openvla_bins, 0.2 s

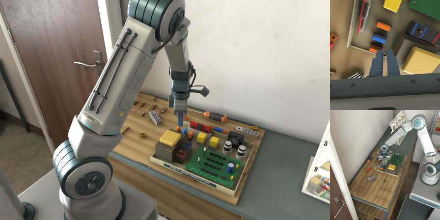R 61 47 977, 2 82 58, -8 58 -81, 8. Base. Camera 702, -2 -82 -57

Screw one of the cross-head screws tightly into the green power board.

153 143 108 127 70 87 0 128 128 128
